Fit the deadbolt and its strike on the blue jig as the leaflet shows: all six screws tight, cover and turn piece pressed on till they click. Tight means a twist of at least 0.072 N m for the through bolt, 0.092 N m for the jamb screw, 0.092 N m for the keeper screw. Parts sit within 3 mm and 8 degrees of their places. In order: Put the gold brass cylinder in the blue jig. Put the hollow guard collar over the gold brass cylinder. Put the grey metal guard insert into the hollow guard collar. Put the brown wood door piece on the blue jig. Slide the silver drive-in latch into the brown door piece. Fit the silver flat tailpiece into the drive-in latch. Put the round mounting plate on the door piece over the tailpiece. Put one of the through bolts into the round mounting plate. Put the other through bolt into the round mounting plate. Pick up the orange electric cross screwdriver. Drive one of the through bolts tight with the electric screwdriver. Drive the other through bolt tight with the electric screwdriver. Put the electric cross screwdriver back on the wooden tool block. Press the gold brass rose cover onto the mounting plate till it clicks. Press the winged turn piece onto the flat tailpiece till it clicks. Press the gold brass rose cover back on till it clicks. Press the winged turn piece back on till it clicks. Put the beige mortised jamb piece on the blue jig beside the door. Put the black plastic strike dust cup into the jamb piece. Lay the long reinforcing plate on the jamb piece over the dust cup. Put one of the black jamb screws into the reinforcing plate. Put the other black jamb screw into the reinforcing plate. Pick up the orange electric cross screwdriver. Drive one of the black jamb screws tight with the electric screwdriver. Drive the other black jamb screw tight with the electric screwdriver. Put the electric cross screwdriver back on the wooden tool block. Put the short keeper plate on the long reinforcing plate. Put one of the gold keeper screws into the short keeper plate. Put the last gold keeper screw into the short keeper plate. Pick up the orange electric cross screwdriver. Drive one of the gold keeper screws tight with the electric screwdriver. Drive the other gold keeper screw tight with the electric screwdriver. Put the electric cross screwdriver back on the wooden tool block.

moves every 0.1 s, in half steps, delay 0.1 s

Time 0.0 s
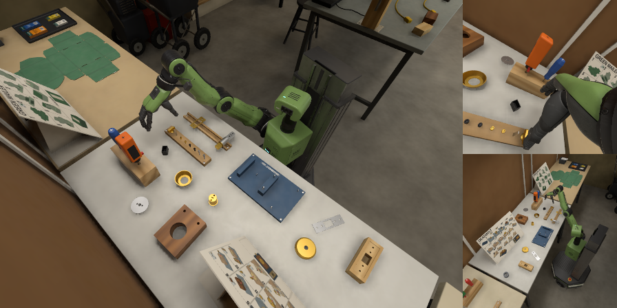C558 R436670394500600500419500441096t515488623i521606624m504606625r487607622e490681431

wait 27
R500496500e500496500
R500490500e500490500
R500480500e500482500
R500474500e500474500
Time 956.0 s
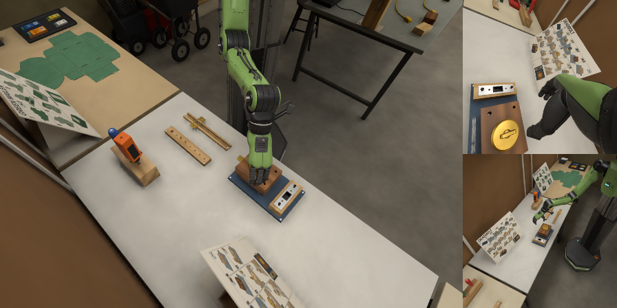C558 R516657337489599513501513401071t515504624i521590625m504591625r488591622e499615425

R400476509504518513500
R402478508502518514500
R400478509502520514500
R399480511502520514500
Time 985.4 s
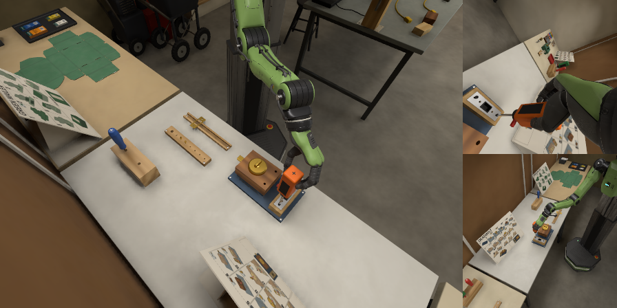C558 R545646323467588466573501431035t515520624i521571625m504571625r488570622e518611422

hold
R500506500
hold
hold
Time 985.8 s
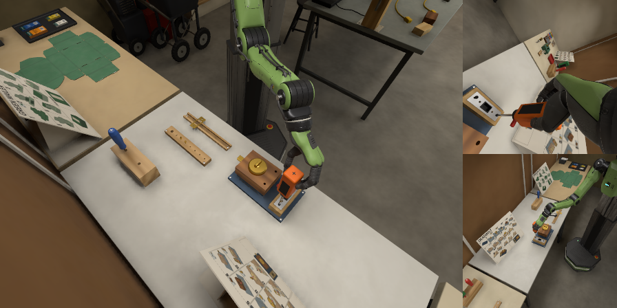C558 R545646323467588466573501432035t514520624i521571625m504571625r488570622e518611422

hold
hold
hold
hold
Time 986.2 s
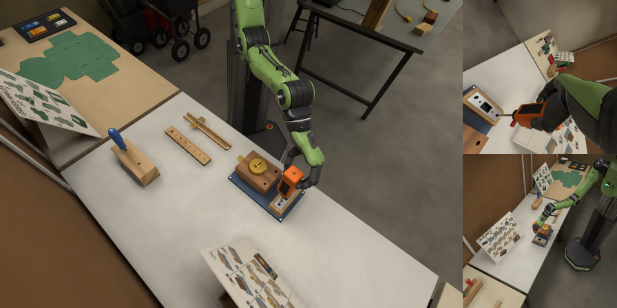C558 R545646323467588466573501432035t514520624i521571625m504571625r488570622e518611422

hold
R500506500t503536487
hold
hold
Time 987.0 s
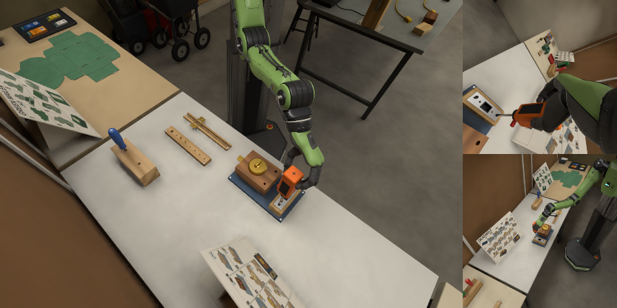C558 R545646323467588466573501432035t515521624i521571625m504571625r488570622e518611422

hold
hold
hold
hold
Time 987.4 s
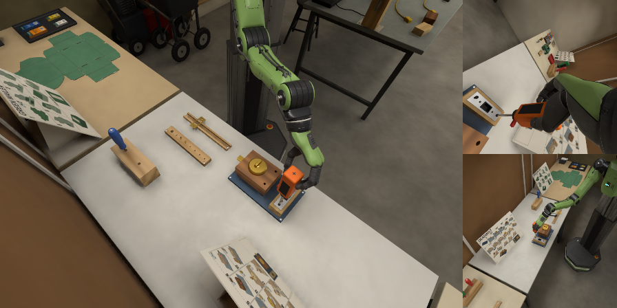C558 R545646323467588466573501432035t515521624i521571625m504571625r488570622e518611422

hold
hold
hold
hold
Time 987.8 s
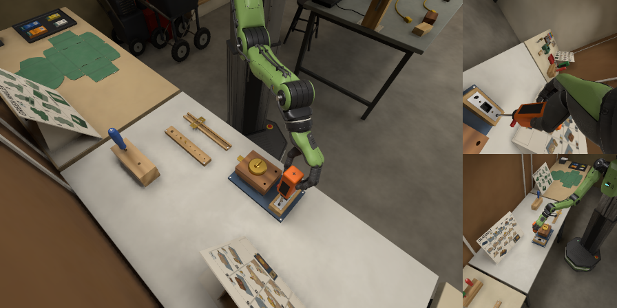C558 R545646323467588466573501432035t515521624i521571625m504571625r488570622e519611422

hold
hold
hold
hold
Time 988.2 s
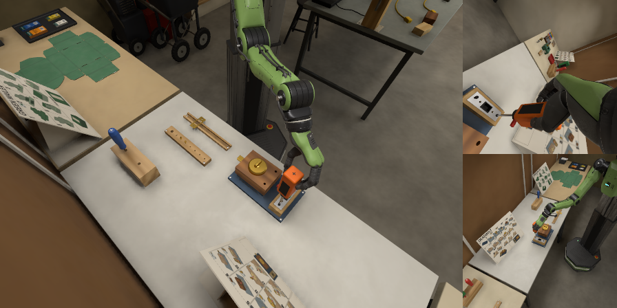C558 R545646323467588466573501432035t515521624i521571625m504571625r488570622e518611422

hold
hold
R501506502
hold
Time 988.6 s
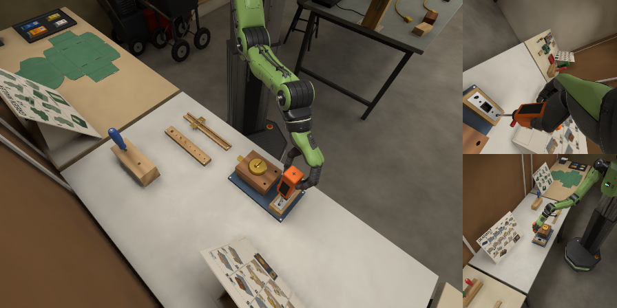C558 R545646323467588466573501432035t515521624i521571625m504571625r488570622e518611422

R500506500
hold
hold
hold
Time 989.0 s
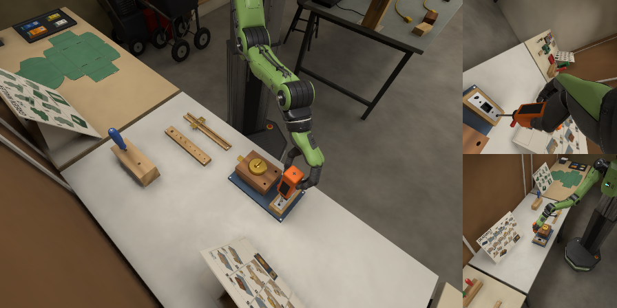C558 R545647323468588466573501432035t515521624i521571625m504571625r488570622e519611422

hold
R498506501
hold
hold
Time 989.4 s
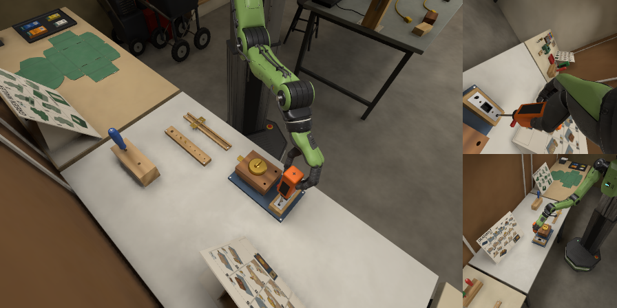C558 R545647323467588466573501432035t515521624i521571625m504571625r488570622e518611422

hold
hold
hold
hold
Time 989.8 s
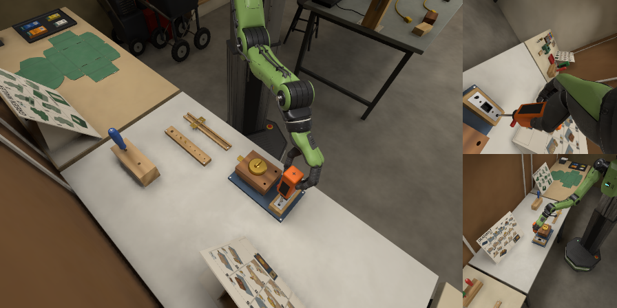C558 R545647323467588466573501432035t515521624i521571625m504571625r488570622e518611422

hold
hold
hold
hold
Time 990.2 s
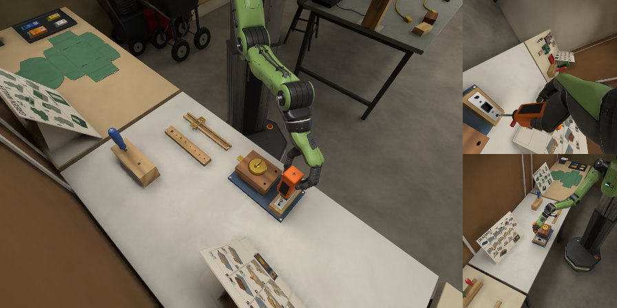C558 R545647323467588466573501432035t515521624i521571625m504571625r488570622e518611422

R500506500
hold
hold
hold
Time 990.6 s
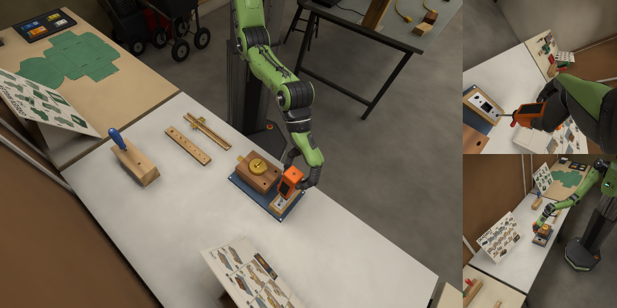C558 R545647323467588466573501432035t515521624i521571625m504571625r488570622e518611422

hold
hold
hold
hold
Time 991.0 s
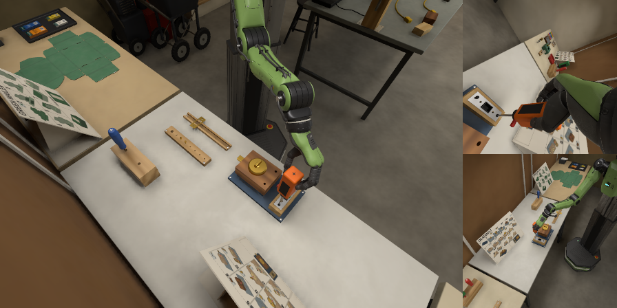C558 R545647323467588466573501432035t515521624i521571625m504571625r488570622e519611422

hold
hold
hold
hold
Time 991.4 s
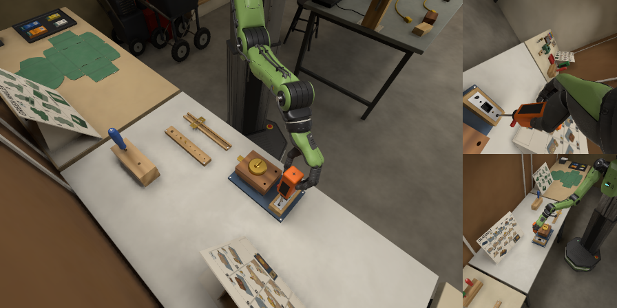C558 R545647323467588466573501432035t515521624i521571625m504571625r488570622e519611422

hold
Rt504536488m500489497r500494498
R498504501
hold
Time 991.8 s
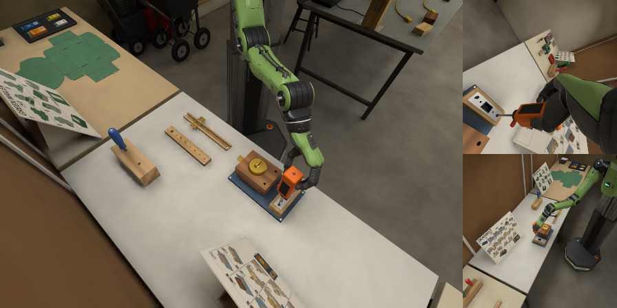C558 R545647323467588466573501432035t516521624i521571625m504571625r487570621e518611422

hold
hold
hold
hold
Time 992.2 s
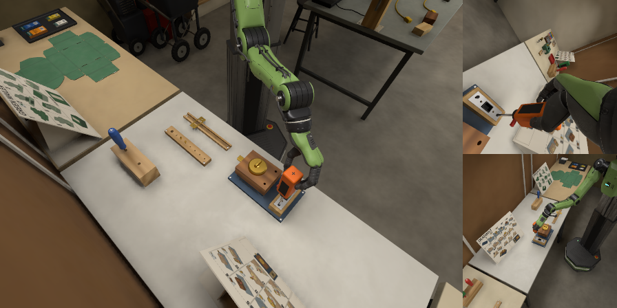C558 R545647323467588466573501432035t516521624i521571625m503571625r487570621e518611422

hold
hold
Rt502536487i500480494m501489496r501495499
hold
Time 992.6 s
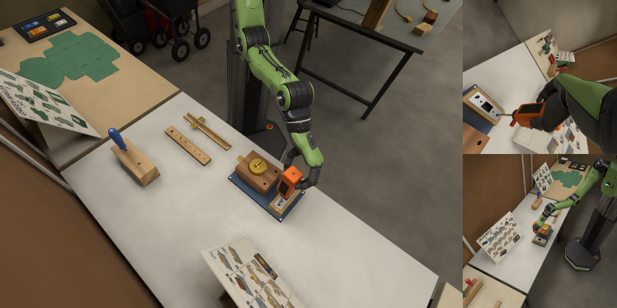C558 R545647323467588467573501432035t516521624i521571625m503571625r487569621e518611422

hold
hold
hold
hold
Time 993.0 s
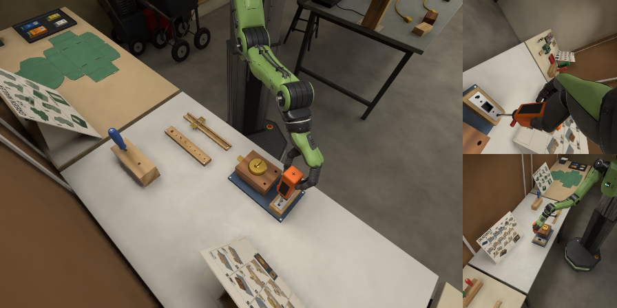C558 R545647323467588466573501432035t515521624i522570625m504571625r488570622e518611422

hold
hold
hold
hold
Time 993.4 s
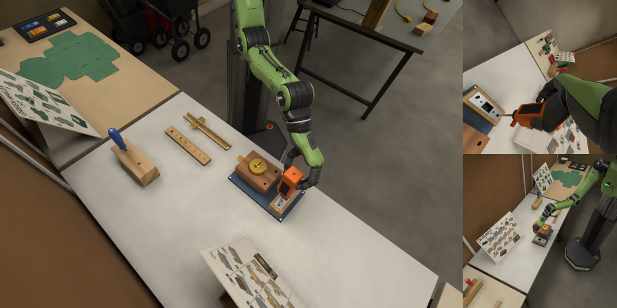C558 R545647323467588466573501432035t515521624i522570625m504571625r488570622e519611422

hold
hold
hold
R497502499
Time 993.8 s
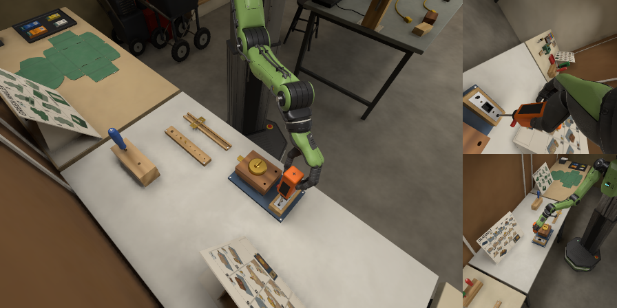C558 R545647323467588466573501432035t515521624i522570625m504571625r488570622e519611422

hold
hold
hold
hold
hold
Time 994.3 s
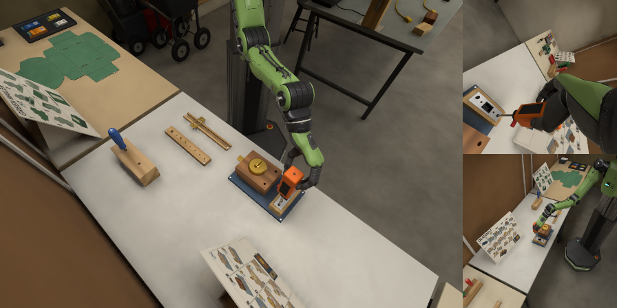C558 R545647323467588466573501432035t514521624i522570625m504571625r488571622e519611422

hold
hold
hold
hold
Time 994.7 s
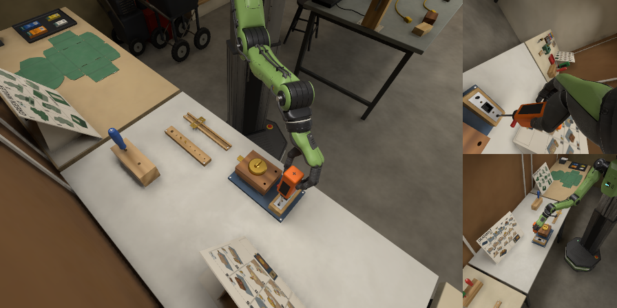C558 R545647323468588466573501432035t515520624i522570625m504571625r488570622e519611422

hold
hold
hold
hold
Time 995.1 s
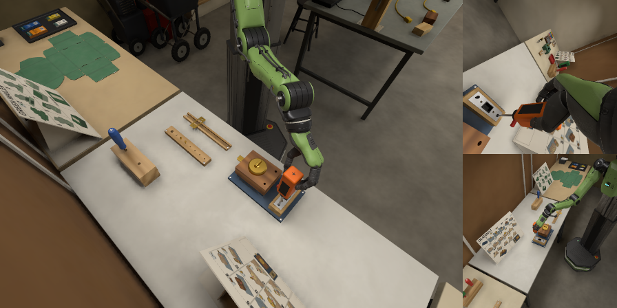C558 R545647323467588466573501432035t515520624i522570625m504571625r488570622e518611422

hold
hold
hold
hold
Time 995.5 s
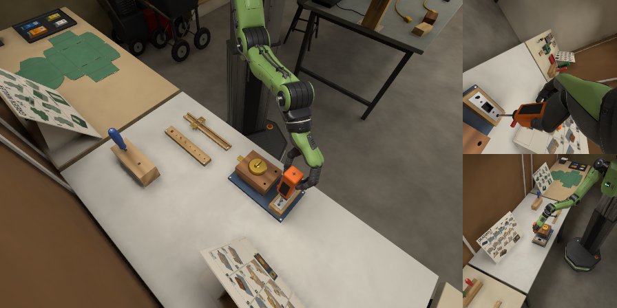C558 R545647323467588466573501432035t514520624i522570625m504571625r488571622e519611422

hold
hold
hold
Rt505536488i498482495
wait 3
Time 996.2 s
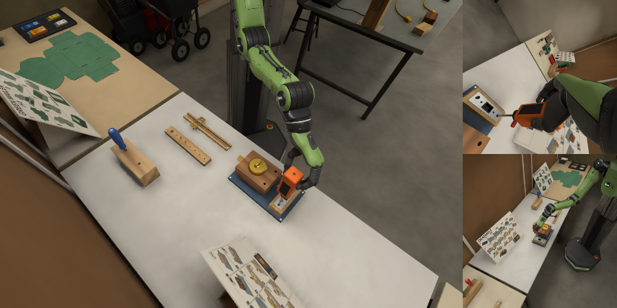C558 R545647323467588466573501432035t514520624i521570625m504571625r488571622e519611422

R496506499
hold
R496508499
hold
R496510499t506536487
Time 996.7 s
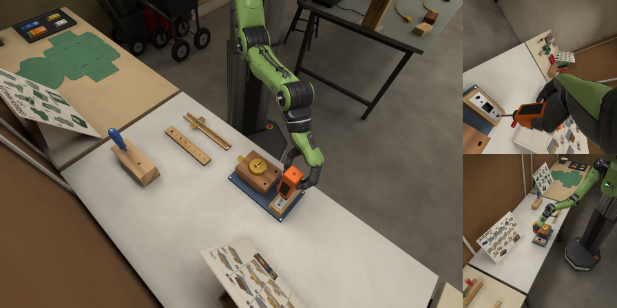C558 R545647323468588466573501432035t514520624i521570625m504571625r487571622e519611422

hold
hold
hold
hold
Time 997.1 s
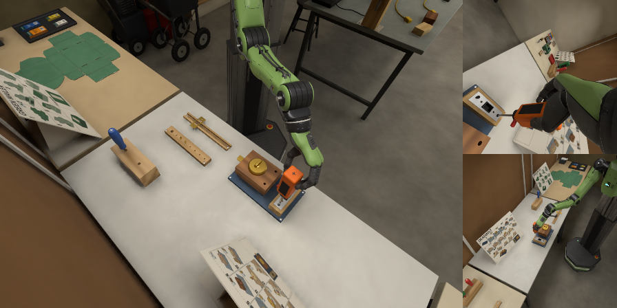C558 R545647323468588466573501432035t515521624i521570625m504571625r487570622e519611422

hold
hold
hold
hold
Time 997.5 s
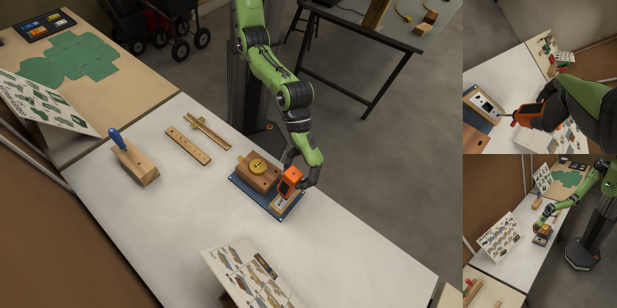C558 R545647323468588466573501432035t516521624i521571625m503571625r487570622e519611422

hold
hold
Rt502535488i499480494
hold
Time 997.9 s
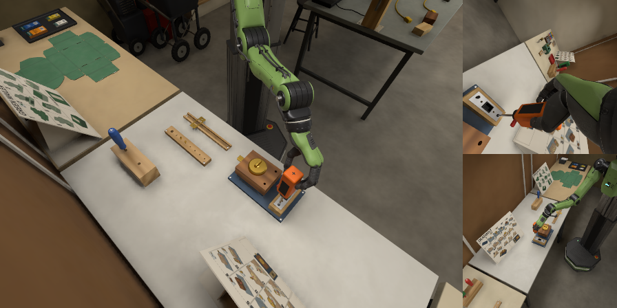C558 R545647323468588466573501432035t516521624i521571625m503571625r487570622e519611422

hold
hold
hold
hold
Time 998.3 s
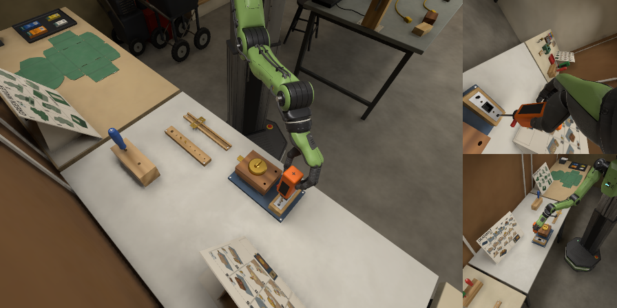C558 R545647323468588466573500432035t514521624i521570625m503571625r487570622e519611422

hold
hold
hold
hold
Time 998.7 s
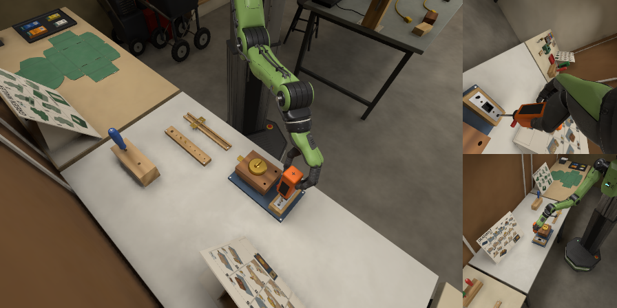C558 R545647323467588466573501432035t514520624i521570625m504571625r487570622e518611422

hold
hold
hold
Rt506537487i499482495
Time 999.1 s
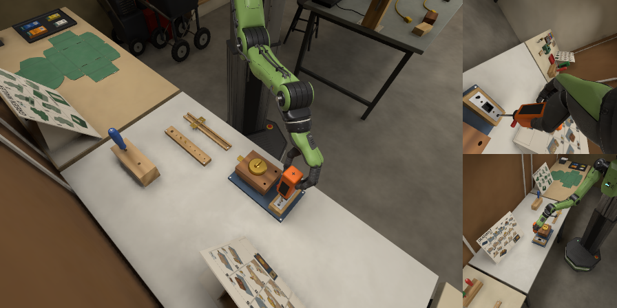C558 R545647323467588466573501432035t513520624i521569625m504571625r487570622e518612422

hold
hold
hold
hold
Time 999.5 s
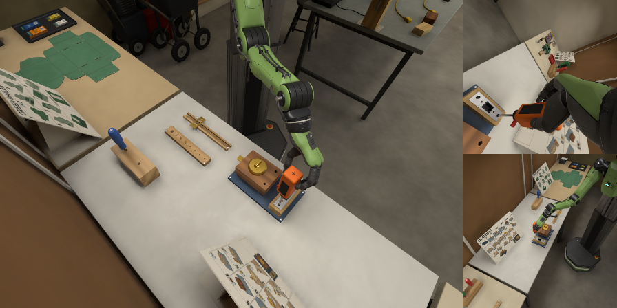C558 R545647323467588466573501432035t514520624i521570625m504571625r487570622e518611422

hold
hold
hold
hold
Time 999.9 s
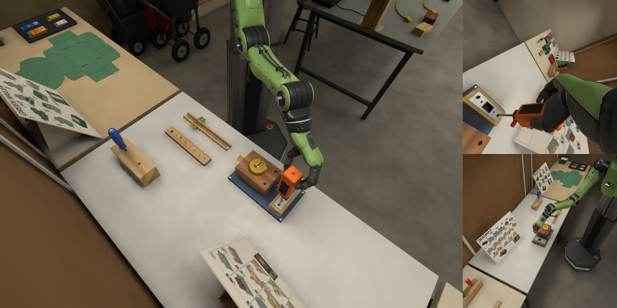C558 R545647323467588466573501432035t514521624i521570625m504571625r487570622e519611422

hold
hold
hold
hold
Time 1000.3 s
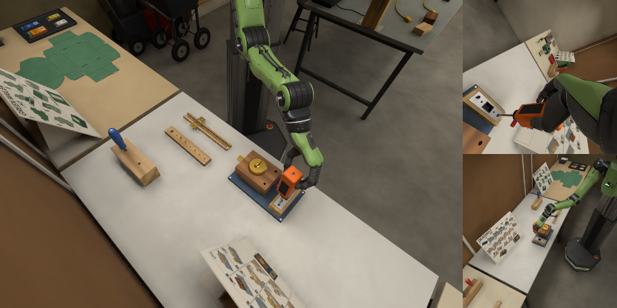C558 R545647323467588466573501432035t515521624i521570625m504571625r487570622e518611422

hold
hold
hold
hold
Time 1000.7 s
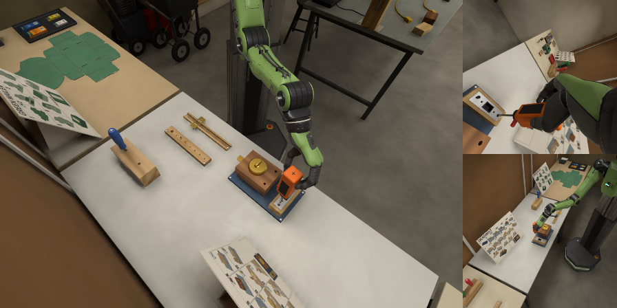C558 R545647323467588466573501432035t515521624i521570625m504571625r487570622e518611422

hold
hold
hold
hold
